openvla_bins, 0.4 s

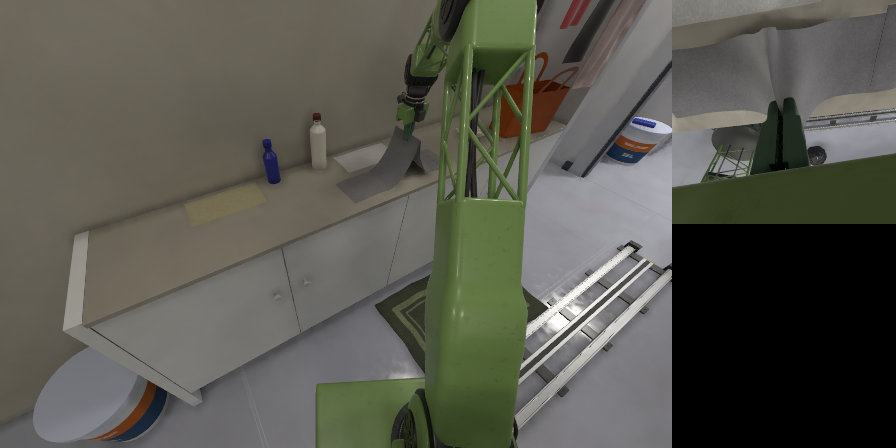R 265 -313 1022, 0 70 72, 80 -43 42, 2. Base. Camera 647, 0 -70 -72

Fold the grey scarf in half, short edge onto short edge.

157 65 85 128 134 135 0 128 128 128
